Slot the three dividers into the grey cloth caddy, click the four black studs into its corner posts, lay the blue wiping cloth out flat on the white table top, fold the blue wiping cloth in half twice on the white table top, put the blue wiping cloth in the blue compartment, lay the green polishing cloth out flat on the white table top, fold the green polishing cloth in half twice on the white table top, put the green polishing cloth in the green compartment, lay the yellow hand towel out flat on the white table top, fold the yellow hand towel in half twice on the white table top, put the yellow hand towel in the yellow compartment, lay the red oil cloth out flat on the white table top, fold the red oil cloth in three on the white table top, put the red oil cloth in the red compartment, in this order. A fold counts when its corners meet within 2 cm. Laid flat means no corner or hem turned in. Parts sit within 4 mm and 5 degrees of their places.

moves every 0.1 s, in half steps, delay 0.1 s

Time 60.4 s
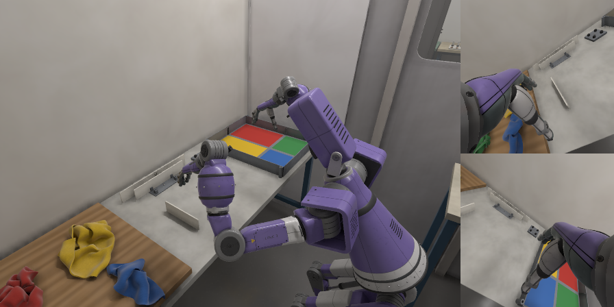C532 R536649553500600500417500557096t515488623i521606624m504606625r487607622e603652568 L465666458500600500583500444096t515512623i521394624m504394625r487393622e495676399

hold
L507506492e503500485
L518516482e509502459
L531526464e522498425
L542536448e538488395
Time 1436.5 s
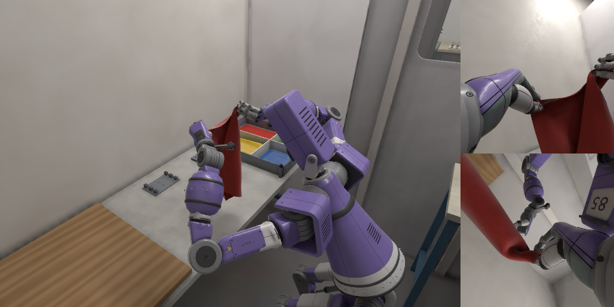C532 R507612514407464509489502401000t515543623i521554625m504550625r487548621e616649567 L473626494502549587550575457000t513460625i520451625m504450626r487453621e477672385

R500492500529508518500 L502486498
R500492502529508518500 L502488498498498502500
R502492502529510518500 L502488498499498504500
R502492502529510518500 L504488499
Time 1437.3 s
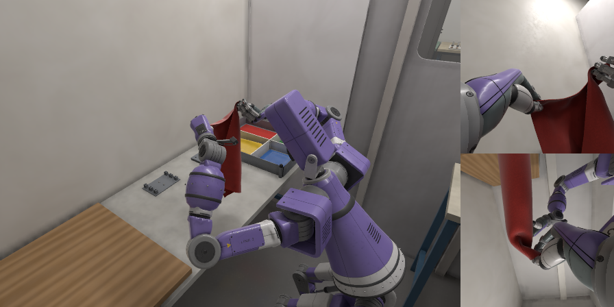C532 R508607514422437500469538413000t515543623i521554625m504550625r487548621e616649567 L474621493499550587547577456000t513460625i520451625m504450626r487453621e476669388

R503490495529508518500 L502488498
R503492497529508518500 L502492500498500502500
R505492497529510518500 L502492498499500504500
R505496497527510519500 L502490498
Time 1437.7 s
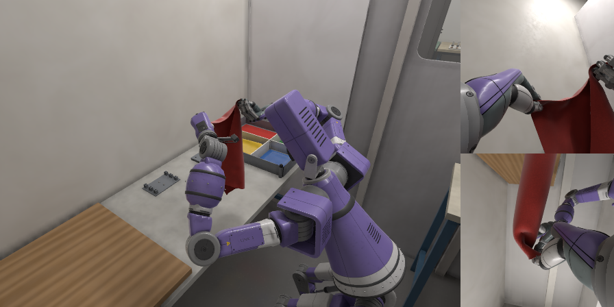C532 R509605513431428490457551425000t515543623i521554625m504550625r487548621e617648567 L474619493497551586545578456000t513459625i520451625m504450626r487453621e476668389

R505494497527510519500 L502490498499498504500
R503494497529510518500 L500490500
R503494495529510518500 L500490500498500502500
R503494495526508517500 L500492498499500504500
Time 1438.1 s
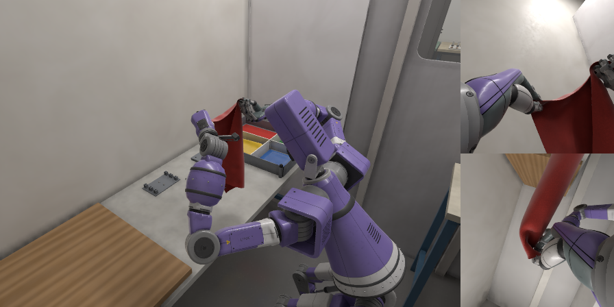C532 R510604512441422479444558441000t515543623i521554625m504550625r487548621e616648567 L474616492495551586543579456000t513459625i520451625m504450626r487453621e476666389

R505496495529510518500 L500494498
R507496494529510518500 L500494498499498504500
R507496492527510519500 L502496498
R505496493527510519500 L502496498498500502500
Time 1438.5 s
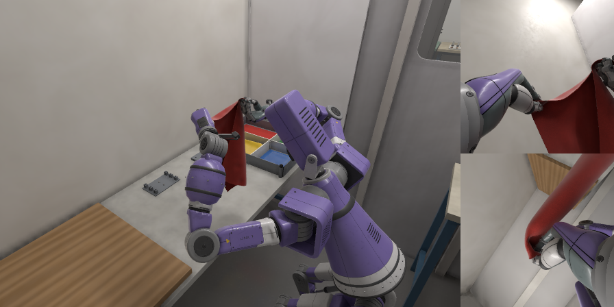C532 R512602510450421466432561458000t515543623i521554625m504550625r487548621e617648567 L474615492493552585541579455000t513459625i520451625m504450626r487453621e476665390

R503496493529508518500 L500496498499500504500
R505496495529508518500 L498496500e502492498
R507498494529510518500 L500496500499500504500
R507498494529510518500
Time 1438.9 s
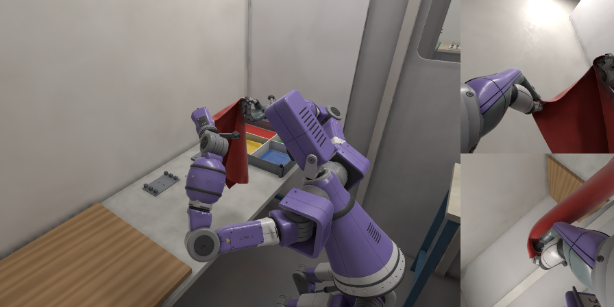C532 R513602508458423452422557476000t515543623i521554625m504550625r487548621e616648567 L474614492492552585540580455000t513459625i520451625m504450626r487453621e476664390

R505500495529510518500 L500496498499498504500
R503500495526510517500
R503500493527510519500 L498498500498500502500
R504500491529510518500 L498498500499500504500
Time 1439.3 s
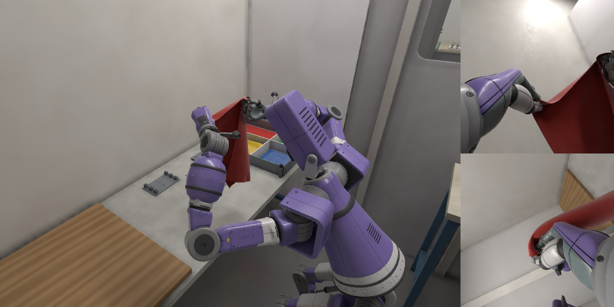C532 R515602506464429439413549494000t515543623i521554625m504550625r487548621e617648566 L474613491489553584538581454000t513459625i520451625m504450626r487453621e476663390

R505502493529510518500
R505502495529508518500 L498500498498498502500
R503502495526508517500 L498500498498498502500
R501502496517506511500
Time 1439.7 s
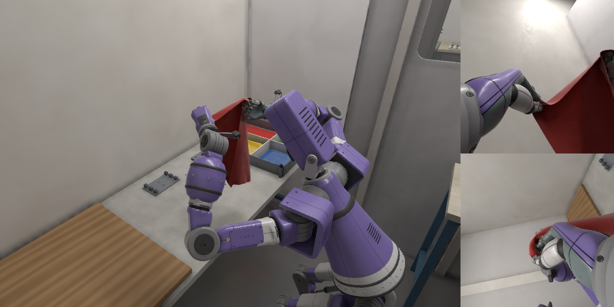C532 R516602504469439427407536509000t515543623i521554625m504550625r487548621e617648567 L473613491488553584536581454000t513459625i520451625m504450626r487453621e476663390

L500500500500500502500
hold
hold
hold
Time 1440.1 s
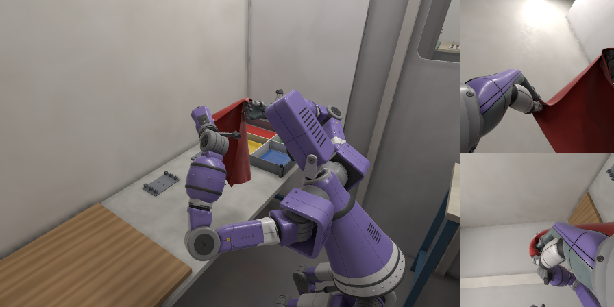C532 R516603503470443424406531514000t515543623i521554625m504550625r487548621e617648566 L473613491487553584535581454000t513459625i520451625m504450626r487453621e476663390

hold
hold
hold
hold
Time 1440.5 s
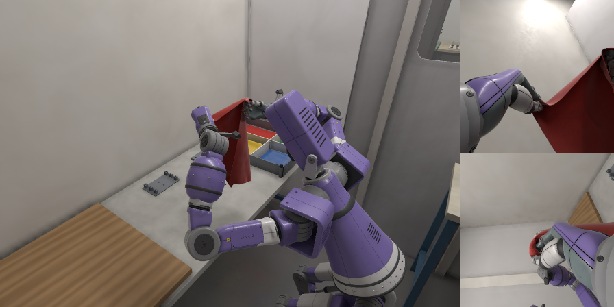C532 R516603503470443424406531514000t515543623i521554625m504550625r487548621e617648566 L473613491487553584535581454000t513459625i520451625m504450626r487453621e476663390

hold
hold
hold
hold
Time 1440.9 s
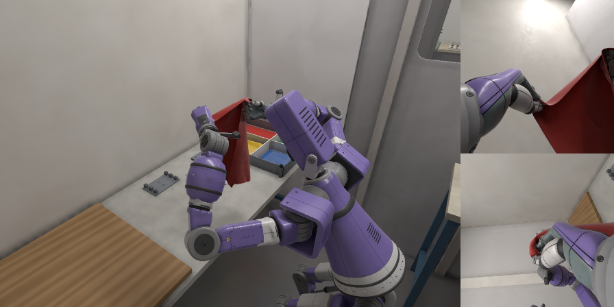C532 R516603503470443424406531514000t515543623i521554625m504550625r487548621e617648566 L473613491487553584535581454000t513459625i520451625m504450626r487453621e476663390

hold
hold
hold
hold
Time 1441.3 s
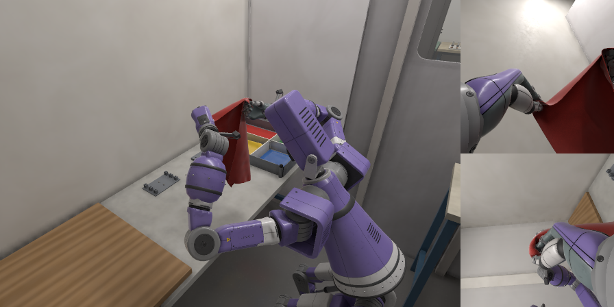C532 R516603503470443424406531514000t515543623i521554625m504550625r487548621e617648566 L473613491487553584535581454000t513459625i520451625m504450626r487453621e476663390

hold
hold
hold
hold
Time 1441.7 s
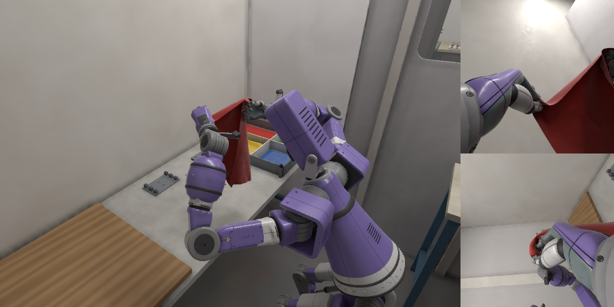C532 R516603503470443424406531514000t515543623i521554625m504550625r487548621e617648566 L473613491487553584535581454000t513459625i520451625m504450626r487453621e476663390

hold
hold
R502500498512504508500 L498502500
R503502495524508515500 L498502500498500502500
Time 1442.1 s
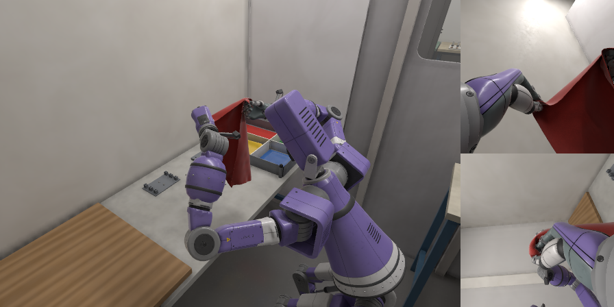C532 R516603503470443424406531514000t515543623i521554625m504550625r487548621e617648566 L473613491487553584535581454000t513459625i520451625m504450626r487453621e476663390

R505504495529510518500 L498502500499500504500
R505504493529510518500 L498502500499500504500
R503504493527508519500 L498502498499498504500
R502504491527508519500 L497502497
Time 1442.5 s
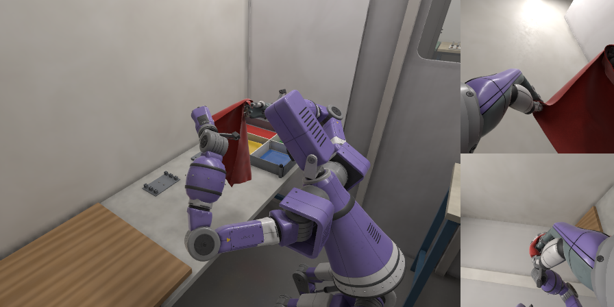C532 R517604502470455416404515525000t515543623i521554625m504550625r487548621e617648566 L473614491486553583533582453000t513459625i520451625m504450626r487453621e476663390

R503506493529510518500 L496504499498500502500
R502506491529510518500 L498506500499500504500
R501506494529510518500 L496506501499498504500
R501506494529510518500 L496504501
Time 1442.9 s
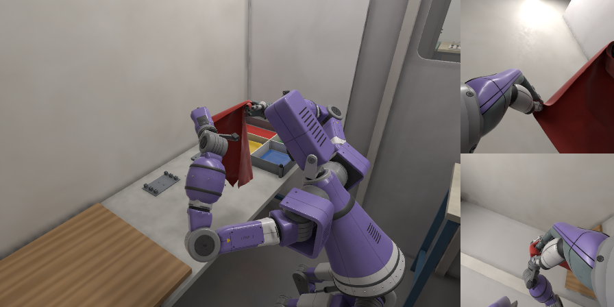C532 R517606500470470410406495533000t515543623i521554625m504550625r487548621e617648566 L472615491484553583531583453000t513459625i520451625m504450626r487453621e476664389

R501506496529510518500 L496504501498500502500
R501508496527508519500 L496506499499500504500
R502508498527508519500 L496508499499498504500
R502508498529510518500 L496508499499498504500
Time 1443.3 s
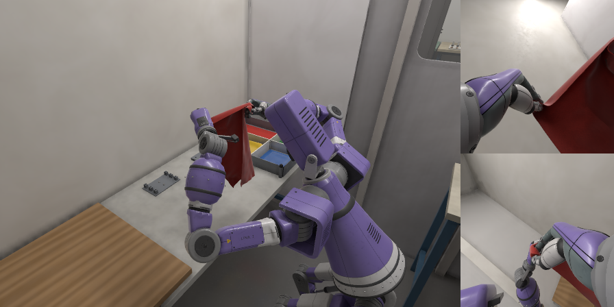C532 R517608499466485407410475537000t515543623i521554625m504550625r487548621e617648566 L471616491482554582530583453000t513459625i520451625m504450626r487453621e476664388

R502508498529510518500 L496506501
R501508496529510518500 L496506501498500502500
R499508496529510518500 L496508501497500505500
R499506496529508518500 L494510499
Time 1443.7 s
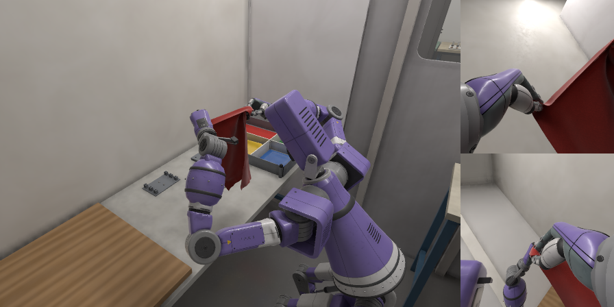C532 R517611498460500408418455536000t515543623i521554625m504550625r487548621e617647566 L470617491480554582528583452000t513459625i520451625m504450626r487453621e476665388

R497510497528508516500 L494510499498498502500
R496516499528508514500 L494508499498498502500
R498510498518506508500
L498502500500500502500
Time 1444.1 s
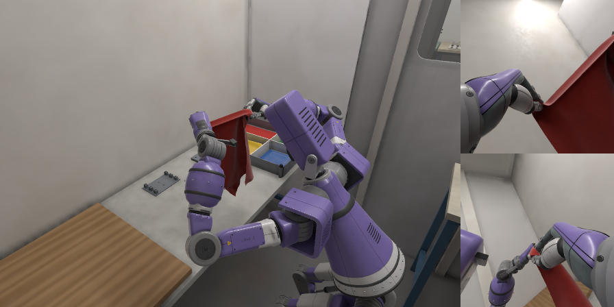C532 R516613498454514412427439529000t515543623i521554625m504550625r487548621e617647566 L469619491478554581526583451000t513459625i520451625m504450626r487453621e477666387

hold
hold
hold
hold
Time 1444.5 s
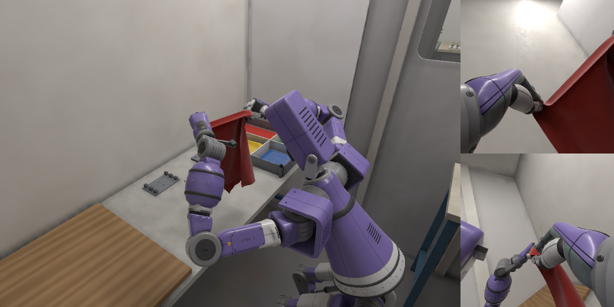C532 R516614498452516414428437528000t515543623i521554625m504550625r487548621e618646566 L469619491478554581526584451000t513459625i520451625m504450626r487453621e477666387

hold
hold
hold
hold
